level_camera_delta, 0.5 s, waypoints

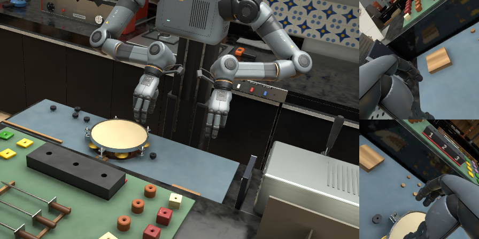R -31 639 1178, 1 100 -2, -36 -2 -93, 65, tips 16 6 124, 27 87 124, 6 87 125, -13 40 67. L 199 633 1122, 1 100 -3, 10 3 99, 64, tips 16 -6 124, 27 -87 125, 6 -87 124, -13 -41 67. Base. Camera 815, 7 48 88, 99 -14 0

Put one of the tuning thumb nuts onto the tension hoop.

R498500500500500500501t500500500i500500500m500500500r500500500 L498499500500500500500t500499500i500500500m500500501r500500500 B500500541
